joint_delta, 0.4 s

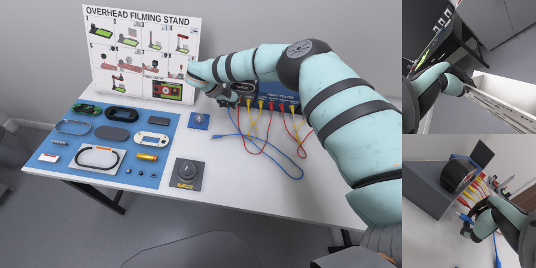R joints 98 33 -112 62 -129 116 -55, 579 -256 832, 11 -15 -98, -40 -91 10, 2, tips 14 28 90, 16 48 91, 6 38 53. L joints -66 15 47 106 55 -47 55, -127 632 767, 0 -1 -100, -1 -100 1, 0, tips -2 -44 99, 17 -35 100, 4 -50 106. Torso joints 210. Base. Head -14 46. Camera 153 -18 1321, 55 -17 -82, -24 -97 4

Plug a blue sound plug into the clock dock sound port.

R500500500500500500500498t501505497i501495498m500500500 L497500500501502500499500t516484494i500502499m500511495 B500500500
